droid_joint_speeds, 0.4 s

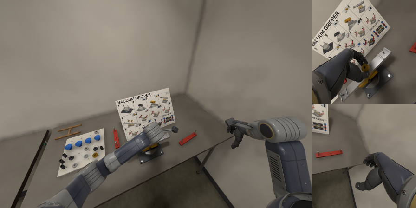R joints 79 47 -49 123 38 -108 23, 392 -391 240, 0 0 -100, 92 -39 0, 72, tips 15 3 124, 21 91 125, 4 90 125, -13 91 121, -28 91 109. L joints 3 45 -60 94 6 -98 62, 493 -19 128, 0 0 -100, -100 -9 0, 22, tips 15 -29 124, 24 -65 125, 6 -66 125, -10 -43 56, -22 -41 51. Torso joints 654. Base. Camera 120 -7 678, 79 -5 -61, -7 -100 0

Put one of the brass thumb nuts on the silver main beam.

[0.00, 0.00, 0.00, 0.00, 0.00, 0.00, 0.00, 0.25, 0.000, 0.000, 0.000, 0.000, 0.000, 0.000, 0.000, 0.000, 0.000, 0.000, 0.000, 0.000, 0.000, 0.000, 0.000, 0.01, -0.03, -0.01, -0.01, -0.02, 0.03, 0.00, 0.93, 0.000, 0.000, 0.000, 0.000, 0.000, 0.000, 0.000, 0.000, 0.000, 0.000, 0.000, 0.000, 0.000, 0.000, 0.000, 0.000, 0.000, 0.000, 0.000]
